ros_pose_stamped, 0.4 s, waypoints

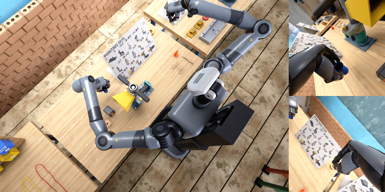R 468 -371 395, -1 0 -100, 94 35 -1, 0, tips 14 39 122, 24 48 124, 6 44 69, -13 41 61. L 582 189 154, 0 0 -100, 21 98 0, 33, tips 17 -22 123, 26 -71 125, 6 -71 124, -13 -40 62. Base. Camera 111 330 1302, 18 -23 -96, -78 -63 0
right_pose: {position: {x: 0.4679, y: -0.3712, z: 0.3952}, orientation: {x: -0.572, y: -0.820, z: 0.003, w: 0.001}}
right_gripper: {position: 0.0000}
right_thumb: {thumb_x: 0.0136, thumb_y: 0.0389, thumb_z: 0.1221}
right_index: {index_x: 0.0235, index_y: 0.0478, index_z: 0.1240}
right_middle: {middle_x: 0.0056, middle_y: 0.0436, middle_z: 0.0690}
right_ring: {ring_x: -0.0133, ring_y: 0.0412, ring_z: 0.0614}
left_pose: {position: {x: 0.5821, y: 0.1890, z: 0.1540}, orientation: {x: -0.105, y: -0.994, z: -0.001, w: 0.000}}
left_gripper: {position: 0.0329}
left_thumb: {thumb_x: 0.0166, thumb_y: -0.0215, thumb_z: 0.1233}
left_index: {index_x: 0.0257, index_y: -0.0705, index_z: 0.1246}
left_middle: {middle_x: 0.0056, middle_y: -0.0713, middle_z: 0.1239}
left_ring: {ring_x: -0.0132, ring_y: -0.0404, ring_z: 0.0624}
base: {forward: 0.0000, left: 0.0000, turn_left: 0.000}

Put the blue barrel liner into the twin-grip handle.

right_pose: {position: {x: 0.4681, y: -0.3713, z: 0.3952}, orientation: {x: -0.572, y: -0.820, z: 0.003, w: 0.001}}
right_gripper: {position: 0.0006}
right_thumb: {thumb_x: 0.0153, thumb_y: 0.0413, thumb_z: 0.1215}
right_index: {index_x: 0.0235, index_y: 0.0507, index_z: 0.1239}
right_middle: {middle_x: 0.0056, middle_y: 0.0436, middle_z: 0.0698}
right_ring: {ring_x: -0.0133, ring_y: 0.0413, ring_z: 0.0613}
left_pose: {position: {x: 0.5707, y: 0.1836, z: 0.2481}, orientation: {x: -0.125, y: -0.992, z: -0.002, w: 0.000}}
left_gripper: {position: 0.0288}
left_thumb: {thumb_x: 0.0176, thumb_y: -0.0245, thumb_z: 0.1233}
left_index: {index_x: 0.0258, index_y: -0.0695, index_z: 0.1240}
left_middle: {middle_x: 0.0056, middle_y: -0.0697, middle_z: 0.1240}
left_ring: {ring_x: -0.0132, ring_y: -0.0405, ring_z: 0.0623}
